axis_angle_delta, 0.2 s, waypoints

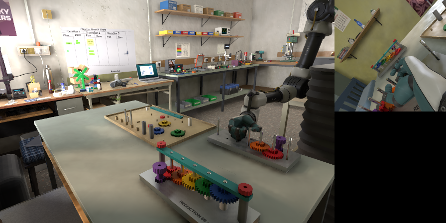R 542 -87 893, 38 92 -4, 92 -38 1, 13, tips 18 27 106, 18 66 108, 7 43 71, -10 41 62, -21 40 56. Base. Camera 1068 313 1160, -46 -84 -30, -87 49 -3

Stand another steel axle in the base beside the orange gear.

position: 0.0 0.0 0.1; rotation: 0.97 0.00 -0.26 0.2; gripper: 1.3; thumb: 0.0 0.0 0.0; index: -0.1 0.0 0.0; middle: -0.1 0.0 0.3; ring: 0.0 -0.1 0.2; little: 0.0 0.0 0.2
base: 0.0 0.0 0.0
